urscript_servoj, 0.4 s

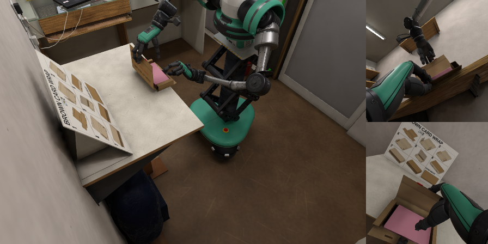R joints 104 15 -83 86 53 -75 73, 604 78 1067, 18 15 -97, 98 5 19, 88, tips 15 -5 125, 23 96 126, 6 99 125, -9 40 66, -21 39 59. L joints 47 41 -84 108 -84 -80 115, 525 77 951, 100 -6 -7, -7 -1 -100, 0, tips 15 -41 124, 24 -53 126, 7 -53 125, -10 -43 56, -22 -41 51. Torso joints 230. Base. Camera 934 932 1694, -33 -55 -77, -86 52 -1
servoj([1.8196, 0.2621, -1.4470, 1.4986, 0.9277, -1.3076, 1.2745]) # right
rq_move(21) # right
set_thumb([0.015, -0.005, 0.125]) # right
set_index([0.023, 0.096, 0.126]) # right
set_middle([0.006, 0.099, 0.125]) # right
set_ring([-0.009, 0.040, 0.066]) # right
set_little([-0.021, 0.039, 0.059]) # right
servoj([0.8130, 0.7172, -1.4654, 1.8822, -1.4681, -1.3955, 2.0144]) # left
rq_move(255) # left
set_thumb([0.015, -0.041, 0.124]) # left
set_index([0.024, -0.053, 0.126]) # left
set_middle([0.007, -0.053, 0.125]) # left
set_ring([-0.010, -0.043, 0.056]) # left
set_little([-0.022, -0.041, 0.051]) # left
set_torso([0.230])
set_base([0.000, 0.000, 0.0000])

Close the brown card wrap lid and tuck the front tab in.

servoj([1.8089, 0.3106, -1.3946, 1.6442, 1.0389, -1.4397, 1.3064]) # right
rq_move(20) # right
set_index([0.023, 0.097, 0.126]) # right
set_little([-0.022, 0.039, 0.059]) # right
servoj([0.8135, 0.7170, -1.4650, 1.8822, -1.4670, -1.3943, 2.0137]) # left
set_thumb([0.019, -0.066, 0.113]) # left
set_index([0.021, -0.041, 0.121]) # left
set_middle([0.006, -0.044, 0.120]) # left
set_little([-0.021, -0.041, 0.051]) # left
set_base([0.000, 0.000, 0.0003])
